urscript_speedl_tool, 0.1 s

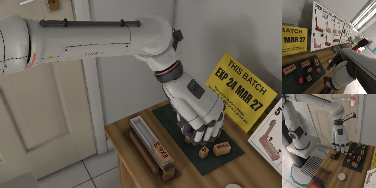R 140 655 514, -1 100 0, 85 1 -53, 15, tips 21 41 177, 22 92 178, 9 62 105, -14 57 94, -30 56 84. Base. Camera 1528, 0 71 71, 100 0 0

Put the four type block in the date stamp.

speedl(in_tool([0.012, 0.017, 0.015, 0.01, 0.00, -0.70]), a=5)
rq_move(228)
set_thumb([0.000, 0.000, 0.000])
set_index([0.000, 0.000, 0.000])
set_middle([0.000, 0.000, 0.000])
set_ring([0.000, 0.000, 0.000])
set_little([0.000, 0.000, 0.000])
set_base([0.000, 0.000, 0.00])
